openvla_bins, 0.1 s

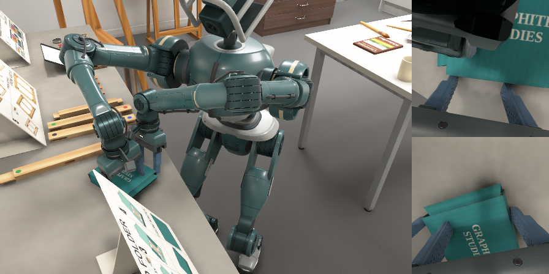R -221 127 1040, 8 74 67, -67 54 -51, 89. L -175 85 1120, -5 89 46, -74 -34 58, 65. Base. Camera 761, 0 -80 -60

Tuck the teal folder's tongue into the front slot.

128 128 128 128 128 128 207 128 128 128 128 128 128 150 128 128 128
